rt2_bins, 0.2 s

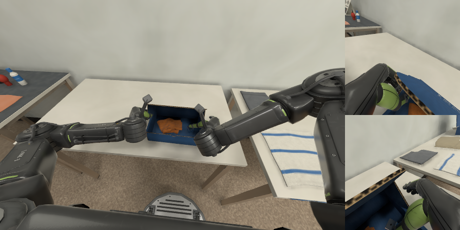R 458 -101 915, 62 34 -71, 48 -88 0, 96, tips 15 -12 123, 21 106 124, 4 106 125, -12 107 122, -28 105 102. L 476 159 931, 62 -36 -70, -50 -87 0, 0, tips 15 -35 124, 22 -52 125, 4 -48 124, -12 -47 122, -28 -90 109. Base. Head 5 48. Camera 101 8 1355, 66 6 -75, 9 -100 0

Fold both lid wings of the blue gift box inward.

0 120 107 129 127 130 132 0 128 128 128 128 128 128 128 128 128 128 128 128 128 128 128 128 128 128 128 128 128 254 128 128 128 128 128 128 128 128 128 128 128 128 128 128 128 128 128 128 128 128
